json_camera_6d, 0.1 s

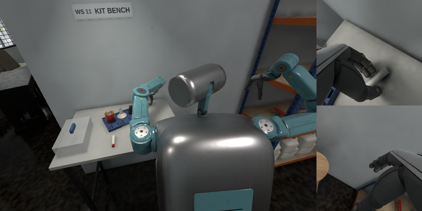R 543 -73 808, 4 84 53, -6 -53 85, 96, tips 15 -12 123, 21 106 124, 4 106 125. L -85 -10 1146, 4 85 53, 100 -5 1, 29, tips 15 -24 124, 24 -68 126, 6 -69 125. Base. Camera 616, -4 -84 -53
{"right": {"position": [0.543, -0.073, 0.808], "rotation": [-0.997, 0.069, -0.032, -0.064, -0.531, 0.845], "gripper": 0.096, "thumb": [0.015, -0.012, 0.123], "index": [0.021, 0.106, 0.124], "middle": [0.004, 0.106, 0.125]}, "left": {"position": [-0.085, -0.010, 1.146], "rotation": [-0.037, -0.531, 0.847, 0.999, -0.052, 0.011], "gripper": 0.029, "thumb": [0.015, -0.024, 0.124], "index": [0.024, -0.068, 0.126], "middle": [0.006, -0.069, 0.125]}, "base": [0.000, 0.000, 0.000]}

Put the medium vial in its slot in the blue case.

{"right": {"position": [0.543, -0.073, 0.808], "rotation": [-0.997, 0.069, -0.032, -0.064, -0.531, 0.845], "gripper": 0.096, "thumb": [0.015, -0.012, 0.123], "index": [0.021, 0.106, 0.124], "middle": [0.004, 0.106, 0.125]}, "left": {"position": [-0.085, -0.010, 1.146], "rotation": [-0.037, -0.531, 0.847, 0.999, -0.052, 0.011], "gripper": 0.020, "thumb": [0.015, -0.028, 0.124], "index": [0.024, -0.062, 0.126], "middle": [0.006, -0.064, 0.125]}, "base": [0.000, 0.000, 0.000]}
